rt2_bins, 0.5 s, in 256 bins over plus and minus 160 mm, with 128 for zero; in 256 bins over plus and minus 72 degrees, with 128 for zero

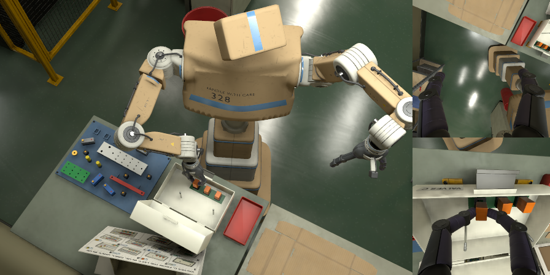R 316 -147 86, 16 10 -98, 40 90 16, 13, tips 0 -15 144, 0 15 145. L 378 375 517, 0 0 -100, 0 -100 0, 126, tips 0 75 146, 0 -74 147. Base. Camera 882 -37 1718, -43 -5 -90, -8 100 -1

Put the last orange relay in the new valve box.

0 124 126 123 133 120 129 255 128 128 128 128 128 127 128 128 128 128 128 128 0 128 128 128 128 128 128 128 128 128
